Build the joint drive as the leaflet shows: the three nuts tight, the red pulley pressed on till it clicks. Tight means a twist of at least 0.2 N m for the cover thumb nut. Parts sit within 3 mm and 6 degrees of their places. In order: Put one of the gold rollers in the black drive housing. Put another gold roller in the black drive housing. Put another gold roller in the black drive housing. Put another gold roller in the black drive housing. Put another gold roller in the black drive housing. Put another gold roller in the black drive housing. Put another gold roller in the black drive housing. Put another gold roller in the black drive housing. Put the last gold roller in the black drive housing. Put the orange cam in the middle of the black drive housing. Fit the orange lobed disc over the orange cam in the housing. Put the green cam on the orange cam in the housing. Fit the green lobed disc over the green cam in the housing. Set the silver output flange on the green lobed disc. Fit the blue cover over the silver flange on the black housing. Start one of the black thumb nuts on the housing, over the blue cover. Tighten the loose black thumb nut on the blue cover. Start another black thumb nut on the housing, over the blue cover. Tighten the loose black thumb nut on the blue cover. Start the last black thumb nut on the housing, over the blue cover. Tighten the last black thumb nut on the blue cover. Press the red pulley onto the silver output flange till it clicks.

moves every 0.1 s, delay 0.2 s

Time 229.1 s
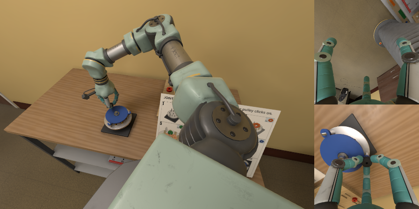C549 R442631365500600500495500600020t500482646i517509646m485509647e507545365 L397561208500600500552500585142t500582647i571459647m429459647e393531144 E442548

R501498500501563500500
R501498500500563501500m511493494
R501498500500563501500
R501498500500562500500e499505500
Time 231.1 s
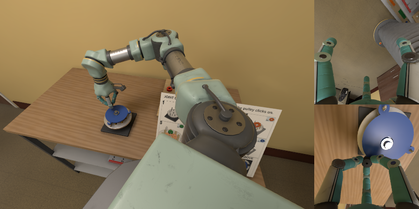C549 R442630365500600500426500432020t500483646i516509646m484509646e511556367 L397559208500600500552500586142t500582647i571459647m429459647e393530144 E442548

R502498499500559500500
R502498499500541500500
hold
Rt500507497i489495495m511493494
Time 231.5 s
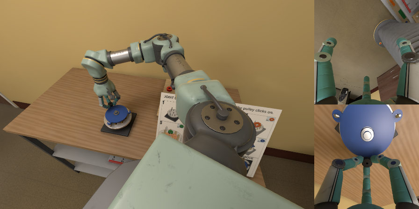C549 R442630365500600500400500498020t500483646i516510646m485509646e512559366 L397559208500600500552500585142t500582647i571459647m429459647e393530144 E442548

Ri487495494m512492493
hold
Rt500506498i491496496m509494496
R501498499500497500500t500502499i497498499m503498499
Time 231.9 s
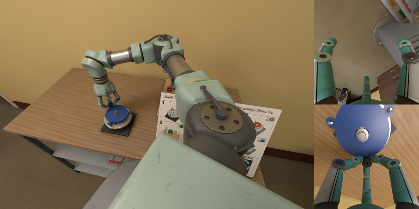C549 R442630365500600500400500502020t500483646i516510646m485509646e512559367 L397559208500600500552500585142t500582647i571459647m429459647e393530144 E442548

R501498499500493500500t500499500i501500500m499500500
R501498499500482500500t500498500i502501500m498501500
R501498499500470500500t500497500i503501500m498502500
R501498499500455500500t500496500i504502500m497502500
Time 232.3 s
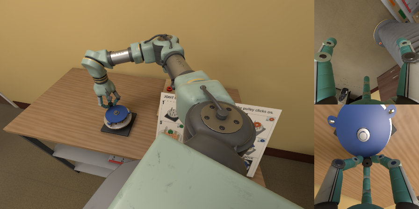C549 R442630365500600500400500492024t500481646i518511646m483510647e512559367 L397559208500600500552500585142t500582647i571459647m429459647e393530144 E442548

R501499499500444500500
R500499499500437500500t500497500i501501500m497502500
R500499499500435500500t500498500i501500500
R501498499500435500500t500498500
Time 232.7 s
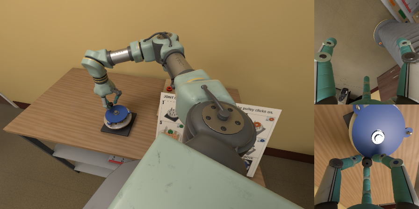C549 R442630365500600500426500433031t500477646i521513646m480512647e511557367 L397559208500600500552500585142t500582647i571459647m429459647e393530144 E442548

R501499499500435500500
R501499499500435500500
R501499499500435500500e493490499 Le499500503
R501498499500435500500
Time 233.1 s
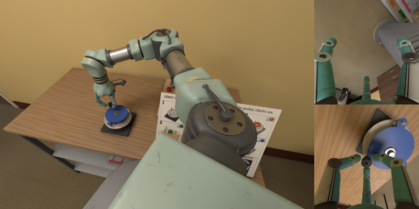C549 R442630365500600500500500400034t500475646i521513647m478513647e511554367 L397559208500600500552500585142t500582647i571459647m429459647e393530144 E442548

R501498499500435500500
R501499499500435500500
R501499500500435500500
R501499500500435500500
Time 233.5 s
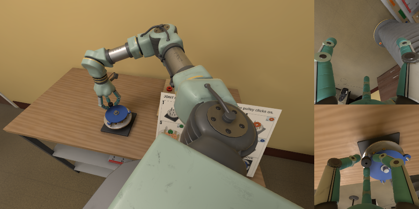C549 R442630365500600500574500433034t500475646i522513647m478513647e510551366 L397559208500600500552500585142t500582647i571459647m429459647e393531144 E442548

R501498500500435500500
R501498499500436500500
R500498499500435500500
R501499499500435500500
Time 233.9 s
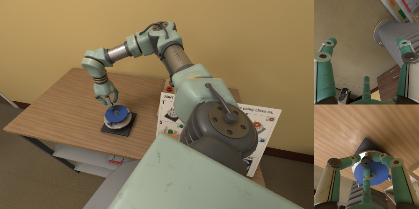C549 R442630365500600500600500509034t500475646i522513647m478513647e509548366 L397559208500600500552500585142t500582647i571459647m429459647e393531144 E442548

R501499499500435500500
R501499499500435500500e494492498
R501499499500435500500
R501499499500435500500
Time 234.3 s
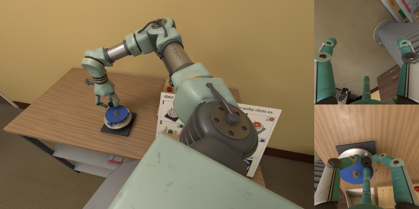C549 R442630365500600500560500580034t500475646i522513647m478513647e508546366 L397559208500600500552500585142t500582647i571459647m429459647e393531144 E442548

R501499499500435500500
R501499499500435500500
R501498500500435500500
R501498500500436500500
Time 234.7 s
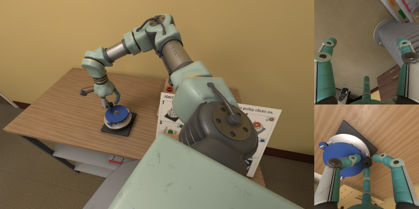C549 R442630365500600500481500598034t500475646i522513647m478513647e507544365 L397559208500600500552500585142t500582647i571459647m429459647e393531144 E442548

R501499499500439500500
R500499499500458500500
R501499499
hold
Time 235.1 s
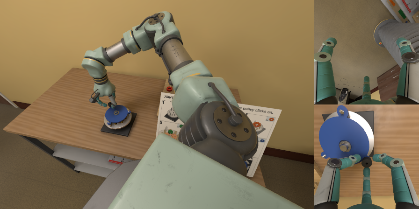C549 R442630365500600500420500560034t500475646i522513647m478513647e507542365 L397559208500600500552500585142t500582647i571459647m429459647e393531144 E442548

hold
R501498499500501500500t500503500i497498500m504497499
R501498499500502500500t500504500i496498500m505497499
R501499499500503500500i496498500m505497500
R501499500500503500500t500504500i496497500m504498500
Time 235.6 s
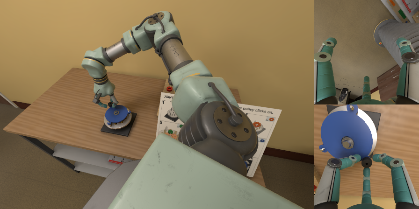C549 R442630365500600500418500557030t500477646i520512647m480512647e507542365 L397559208500600500552500585142t500582647i571459647m429459647e393531144 E442548

R501499500500503500500t500504500i496497500m500499500
R501499499500508500500t500504501i496497500m499500500
R501499499500526500500t500501500i497499499m503498499
R501499499500545500500t500504497i493497496m509495496
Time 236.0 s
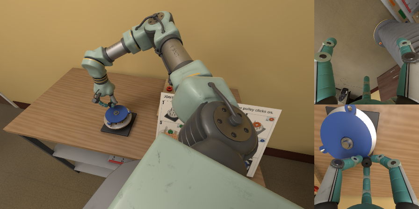C549 R442630365500600500420500560023t500481647i517509647m483510647e507542365 L397559208500600500552500585142t500582647i571459647m429459647e393531144 E442548

R501499500500558500500t500508495i488494493m514492493
R501499499500562500500t500509496i487494493m513491493e499504500
R501498499500563500500
R501498499500563500500
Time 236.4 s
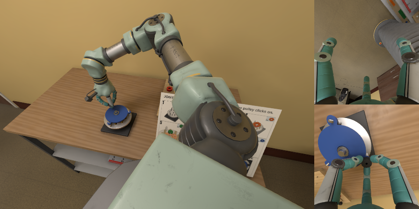C549 R442630365500600500465500594020t500482646i516508646m485510646e507544365 L397559208500600500552500585142t500582647i571459647m429459647e393531144 E442548

R501498499500563501500i488495494
R501498499501562501500
R501498499501562500500
R501498499500563500500
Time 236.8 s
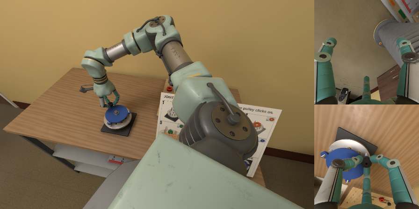C549 R442630365500600500543500590020t500482646i516508646m485510646e508546366 L397559208500600500552500585142t500582647i571459647m429459647e393531144 E442548

R501498499500563500500
R501498499500563500500e499505500
R501498499500563500500
R501498499501563501500
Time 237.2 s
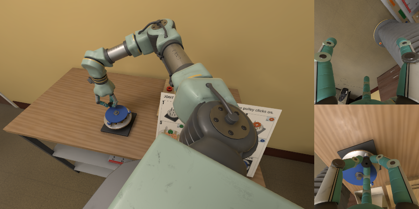C549 R442630365500600500595500532020t500482646i516508646m485510646e509548366 L397559208500600500552500585142t500582647i571459647m429459647e393531144 E442548

R501498499501563500500
R501498499500562500500m511491494
R501498499500563500500
R501498499500563500500e500506500
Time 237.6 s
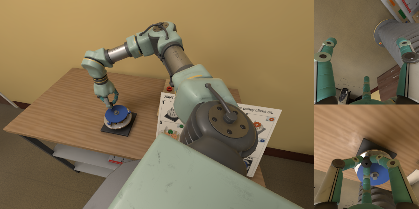C549 R442630365500600500588500453020t500482646i516508646m485510646e509551366 L397559208500600500552500585142t500582647i571459647m429459647e393531144 E442548

R501498499500563500500
R501498499500562500500
R501498499501562500500
R501498499501563500500
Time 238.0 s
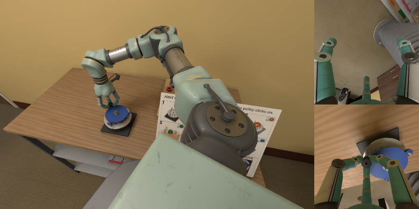C549 R442630365500600500528500404020t500482646i515508646m484509646e510553366 L397559208500600500552500585142t500582647i571459647m429459647e393531144 E442548

R501498499500563500500
R501498500500563501500e500505500
R501498500500563501500
R501498499500563500500
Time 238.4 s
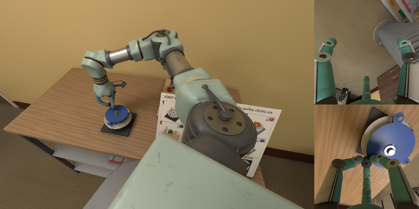C549 R442630365500600500450500413020t500482646i515508646m484509646e511556367 L397560208500600500552500585142t500582647i571459647m429459647e393531144 E442548

R501498499500563500500
R501498499500559500500
R501498499500540500500t500509496i489496495m511491494
R501498499500519500500
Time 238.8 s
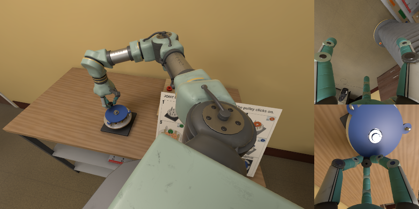C549 R442630365500600500403500475020t500482646i515509646m484509646e511558367 L397559208500600500552500585142t500582647i571459647m429459647e393530144 E442548

Rt500506497i492498497m508493496
Ri493497497
hold
Rt500505498i494498498m506495497
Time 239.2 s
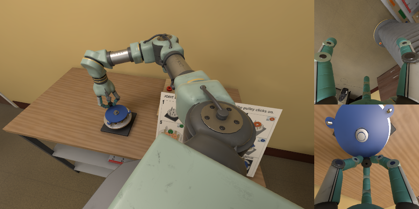C549 R442630365500600500400500501020t500482646i515509646m484509647e511559367 L397559208500600500552500585142t500582647i571459647m429459647e393530144 E442548

R501498499500497500500t500502499i498499499m502498499
R501498499500493500500t500499500i501500500m499500500
R501498499500482500500t500498500i502501500m498501500
R501498500500470500500t500497500i503502500m498502500
R501498500500455500500t500496500i504502500m497502500
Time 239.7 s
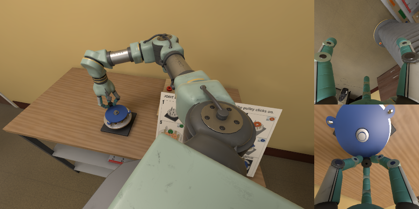C549 R442630365500600500400500495023t500481646i516510647m482509647e511559367 L397559208500600500552500585142t500582647i571459647m429459647e393530144 E442548

R501499499500445500500t500496500i504502500m497502500
R501499499500440500500
R501499499500438500500
R501499499500438500500
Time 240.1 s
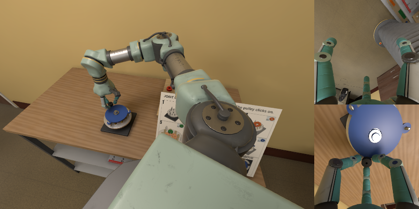C549 R442630365500600500419500441032t500476646i521512647m479512647e511556367 L397559208500600500552500585142t500582647i571459647m429459647e393530145 E442548

R501498499500438500500e494489500
R501498499500438500500
R501498500500438500500
R501499499500438500500
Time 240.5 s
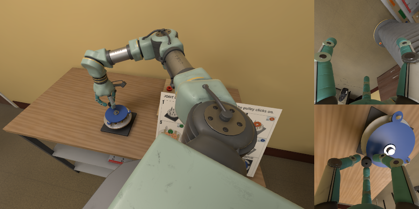C549 R442630365500600500485500401033t500475646i521513647m479512647e510553367 L397559208500600500552500585142t500582647i571459647m429459647e393530144 E442548

R501499499500438500500
R501499499500437500500
R501499500500437500500
R501498500500438500500
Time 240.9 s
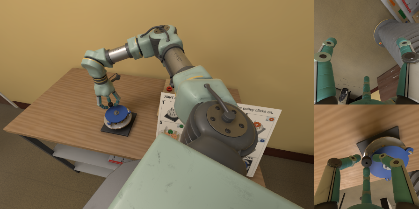C549 R442630365500600500561500420033t500475646i521513647m479512647e510551366 L397559208500600500552500585142t500582647i571459647m429459647e393531144 E442548

R501498500500438500500
R502499499500438500500
R501498499500438500500
R501498499500438500500
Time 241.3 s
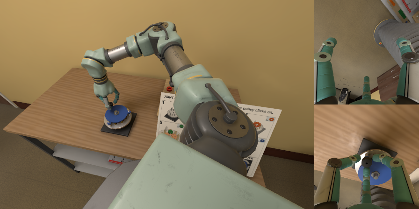C549 R442630365500600500599500488033t500475646i521513647m479512647e509549366 L397559208500600500552500585142t500582647i571459647m429459647e393531144 E442548

R501499499500438500500
R501499499500437500500e494492498
R501499499500437500500
R501498499500438500500
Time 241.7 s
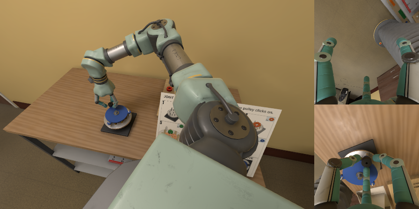C549 R442630365500600500578500563033t500475646i521513647m479512647e508546366 L397559208500600500552500585142t500582647i571459647m429459647e393531144 E442548

R501498500500438500500
R501498500500438500500
R501499500500438500500
R501499499500438500500
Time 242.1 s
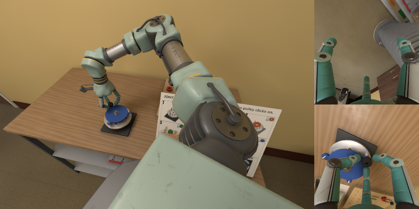C549 R442630365500600500509500600033t500475646i521513647m479512647e507544365 L397559208500600500552500585142t500582647i571459647m429459647e393531144 E442548

R501499499500441500500
R501499499500460500500
R501498499500481500500
hold
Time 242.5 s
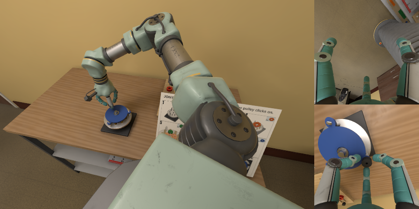C549 R442630365500600500438500578033t500475646i521513647m479512647e507543365 L397559208500600500552500585142t500582647i571459647m429459647e393531144 E442548

hold
hold
R501499499500501500500t500504501i496497500m505497500
R501499500500502500500
R501499500500503500500t500505500i496497500m505497500
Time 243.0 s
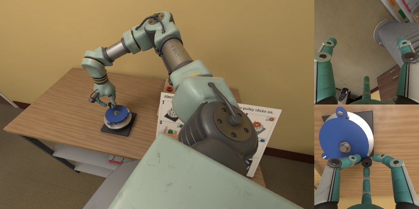C549 R442630365500600500431500572033t500476646i521513647m479512647e507543365 L397559208500600500552500585142t500582647i571459647m429459647e393531144 E442548

R501499499500503500500t500506500i495497500m505497500
R501499499500504500500t500506500i495498500m501500500
R501499499500508500500t500501499i498499499m503499498
R501499499500525500500t500506497i492495496m510494495
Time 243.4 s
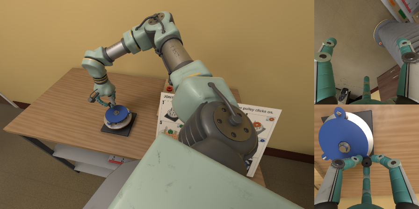C549 R442630365500600500433500575022t500482647i517509647m483509648e507543365 L397559208500600500552500585142t500582647i571459647m429459647e393531144 E442548

R501499499500544500500t500510494i487493492m515491492
R501499499500558500500t500509495m513491493
R500498499500562500500t500509496e499504500
R500498499500563500500t500510496i486493493m514491493
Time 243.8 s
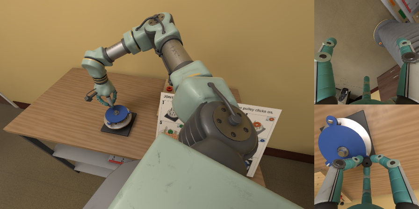C549 R442630365500600500465500594020t500483646i516509646m485509647e507544365 L397559208500600500552500585142t500582647i571459647m429459647e393531144 E442548

R500498499501562501500t500511495i484492492m515490492
R501498499501562501500t500513494i483492491m517489490
R501498499500562500500
R501498500500563500500
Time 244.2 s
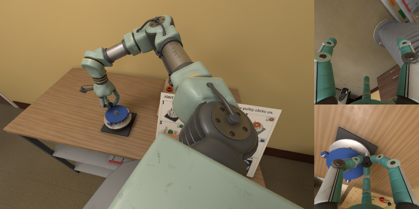C549 R442630365500600500543500590019t500483646i516508646m485509647e508546366 L397559208500600500552500585142t500582647i571459647m429459647e393531144 E442548

R501498500500563500500e498505500
R501498500501563500500
R501498500501562500500
R501498500501562501500
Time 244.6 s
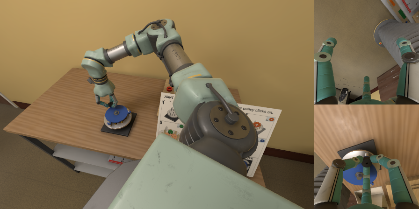C549 R442630365501600500595500532019t500483646i516508646m485508646e509548366 L397559208500600500552500585142t500582647i571459647m429459647e393531144 E442548

R501498500500563501500
R501498500500563501500
R501498500500563500500
R502498499500562500500e499505500
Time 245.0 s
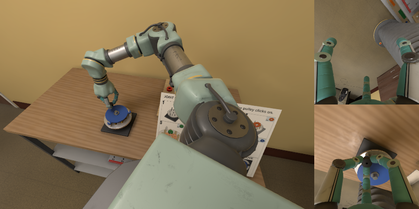C549 R442630365500600500589500454019t500483646i516509646m485508646e510551366 L397559208500600500552500585142t500582647i571459647m429459647e393531144 E442548

R502498499500562500500
R502498499500562500500
R502498499500563500500
R502498499500563500500
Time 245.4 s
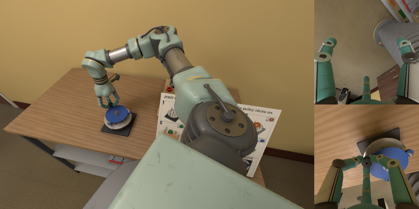C549 R442631365500600500529500404019t500483646i516509646m485508646e511553366 L397560208500600500552500586142t500582647i571459647m429459647e393531144 E442548

R502498499500561500500
R502498499500552500500
R502497498500542500500i482493491
R502498498500535500500
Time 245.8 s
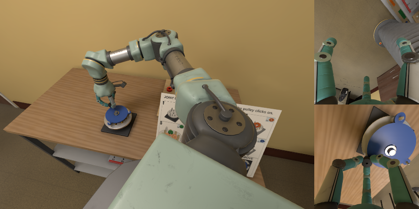C549 R442631365500600500453500412019t500483646i517508646m486509646e511556366 L397560208500600500552500585142t500582647i571459647m429459647e393531144 E442548

R502498498500533500500i480494490m514487491e495502499
R502498498500533500500
R501497498500531500500
R501498497499521500500i480496490m513486491
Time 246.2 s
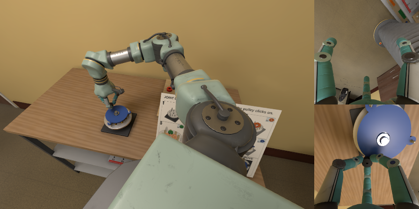C549 R442631365500600501419500442019t500483646i517507646m487510646e512558366 L397560208500600500552500585142t500582647i571459647m429459647e393531144 E442548

R501498497499510500500
R501498497500503500500i479497490m512484491
hold
Ri479498491m512483491
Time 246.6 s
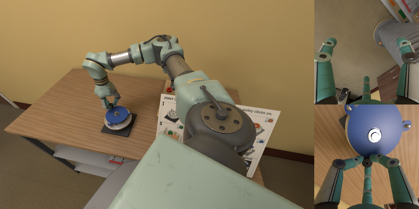C549 R442632365500600500407500463019t500483646i517506646m487511646e511560366 L397561208500600500552500585142t500582647i571459647m429459647e393532144 E442548

Rt500510495i486496493m511490493
Rt500503499i495500498m504495498
Rt500499500i501501500m500501500
Rt500498500i502502500m499500500
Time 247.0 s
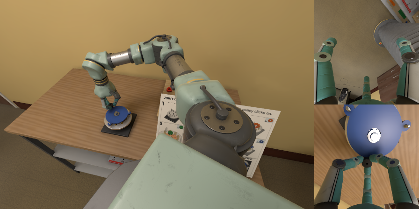C549 R442632365500600501407500463019t500483646i517506646m486512647e511559366 L397561208500600500552500585142t500582647i571459647m429459647e393532144 E442548

Rt500497500i503502500m498501500
Rt500496499i504502500m497501499
Rt500495500i503503500m494501499
R501498500i502504500
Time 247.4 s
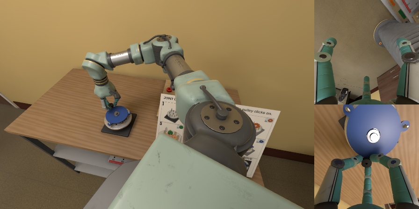C549 R442632365500600500407500463026t500479647i519508646m484513647e511559367 L397561208500600500552500585142t500582647i571459647m429459647e393532144 E442548

Rm496499500
hold
hold
R501499499500497500500
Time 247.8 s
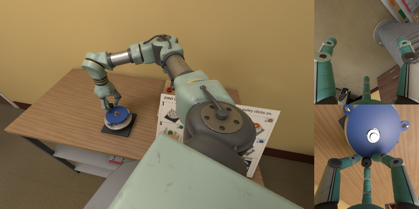C549 R442632365500600500407500463034t500475647i522512646m479513646e511559367 L397561208500600500552500585142t500582647i571459647m429459647e393532144 E442548

R501499499500493500500
R501499499500482500500
R501499500500470500500
R501499500500457500500
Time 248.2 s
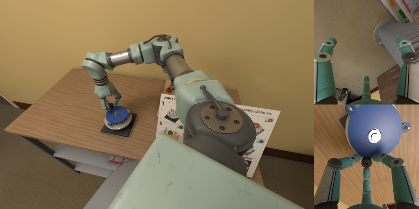C549 R442632365500600500411500454034t500475647i522512646m478513646e511559367 L397561208500600500552500585142t500582647i571459647m429459647e393532144 E442548

R501499500500449500500
R500498499500444500500
R501498499500446500500
R501498500500462500500
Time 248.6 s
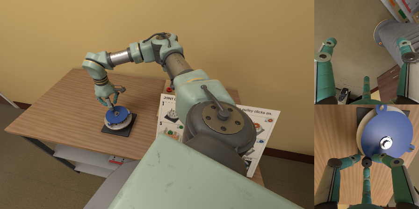C549 R442632365500600500453500412034t500475647i522512646m478513646e511557367 L397561208500600500552500585142t500582647i571459647m429459647e393532144 E442548

hold
hold
hold
hold
